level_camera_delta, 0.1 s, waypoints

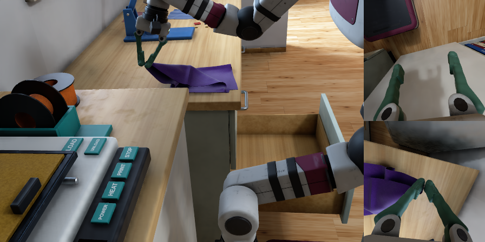R -140 385 946, -34 93 -15, -93 -31 18, 1. L 52 670 433, 0 100 0, -14 0 -99, 100. Camera 1239, -5 53 85, 100 9 0

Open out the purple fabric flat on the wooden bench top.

R450541508515503503499 L500500500
